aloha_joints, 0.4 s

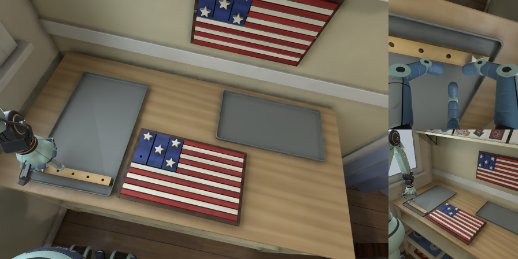R joints -19 29 130 -7 17 -45, 348 120 890, 0 -1 -100, 34 94 -1, 33, tips 0 -25 133, 21 12 133, -21 12 133. Torso joints 319. Base. Camera 160 -308 1647, 47 -3 -88, 14 -99 10
[-0.332, 0.510, 2.263, -0.119, 0.303, -0.781, 0.23, 0.000, -0.025, 0.133, 0.021, 0.012, 0.133, -0.021, 0.012, 0.133, 0.319, 0.000, 0.000, 0.000]

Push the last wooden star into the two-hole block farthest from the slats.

[-0.432, 0.566, 2.237, -0.116, 0.271, -0.692, 0.23, 0.000, -0.024, 0.133, 0.021, 0.012, 0.133, -0.021, 0.012, 0.133, 0.319, 0.000, 0.000, 0.000]
